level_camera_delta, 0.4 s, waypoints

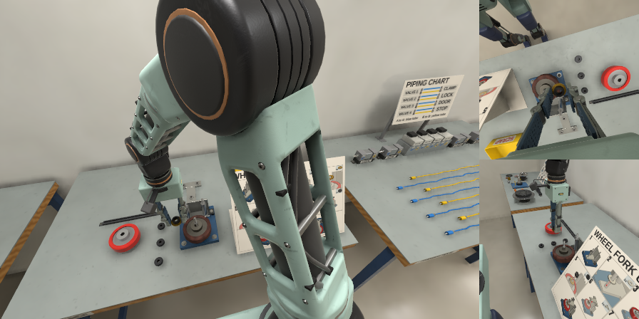R -201 540 341, 0 100 0, -97 0 -23, 32. Base. Camera 715, 0 66 75, 100 0 0

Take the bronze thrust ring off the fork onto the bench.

R384579427500500500490 B500500500
